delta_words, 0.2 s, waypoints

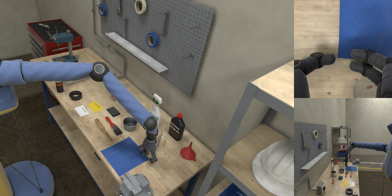R 140 1286 992, 0 100 0, -59 0 81, 30, tips 0 -28 159, 15 25 160, -15 25 160. Camera 1298, 6 61 79, 99 -10 0

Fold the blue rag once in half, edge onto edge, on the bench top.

R down 16 tipaway 0 close 1t500500500i500500500m500500500
